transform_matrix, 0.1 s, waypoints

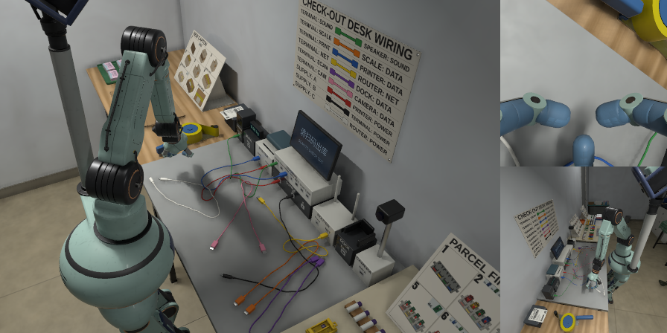R 295 391 98, 26 47 -84, 96 -4 28, 24, tips 0 -20 132, 17 10 133, -17 10 133. Base. Camera -78 -919 1112, 36 68 -63, 88 -47 0
matrix: -0.098 0.961 0.260 0.295 0.880 -0.038 0.473 0.391 0.464 0.275 -0.842 0.098; gripper: 0.024; thumb: 0.000 -0.020 0.132; index: 0.017 0.010 0.133; middle: -0.017 0.010 0.133
base: 0.000 0.000 0.000

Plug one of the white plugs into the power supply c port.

matrix: -0.167 0.964 0.208 0.277 0.872 0.046 0.487 0.386 0.460 0.263 -0.848 0.096; middle: -0.018 0.010 0.133
